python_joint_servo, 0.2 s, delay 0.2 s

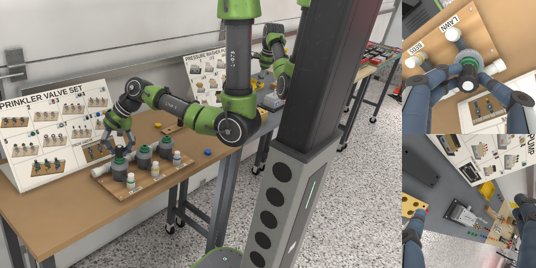R joints 41 -10 125 0 -110 0, 389 -485 261, 53 -46 -71, 53 -47 71, 126, tips 0 -75 146, 12 74 147, -12 74 147. L joints 10 -18 112 -29 -66 -132, 381 322 130, -1 -1 -100, 60 80 -1, 21, tips 0 20 145, 12 -18 146, -12 -18 146. Torso joints 843. Camera -433 893 792, 55 -67 -50, -73 -67 11
right.servo_j([0.711, -0.175, 2.183, 0.003, -1.923, 0.005])
right.gripper.move(0.126)
right.move_thumb(0.000, -0.075, 0.146)
right.move_index(0.012, 0.074, 0.147)
right.move_middle(-0.012, 0.074, 0.147)
left.servo_j([0.174, -0.313, 1.959, -0.499, -1.160, -2.300])
left.gripper.move(0.021)
left.move_thumb(0.000, 0.020, 0.145)
left.move_index(0.012, -0.018, 0.146)
left.move_middle(-0.012, -0.018, 0.146)
torso.move(0.843)

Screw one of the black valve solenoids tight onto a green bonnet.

right.servo_j([0.712, -0.176, 2.184, 0.003, -1.922, 0.004])
left.servo_j([0.279, -0.361, 1.994, -0.168, -0.954, -2.877])
left.gripper.move(0.007)
left.move_thumb(0.000, 0.013, 0.142)
left.move_index(0.012, -0.014, 0.145)
left.move_middle(-0.012, -0.016, 0.145)
